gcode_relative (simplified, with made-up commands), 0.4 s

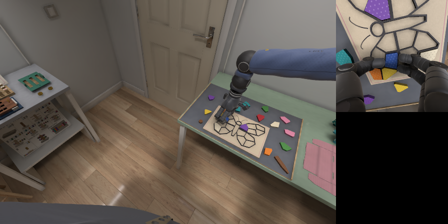R 781 -23 24, -2 0 -100, -90 44 2, 30, tips 0 -28 159, 15 24 160, -15 25 160. Camera 129 30 715, 60 29 -75, 43 -90 0

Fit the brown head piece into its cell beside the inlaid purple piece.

G91 G1 X0.1 Y0.9 Z6.6 A0.0 B0.0 C0.0 S29.5
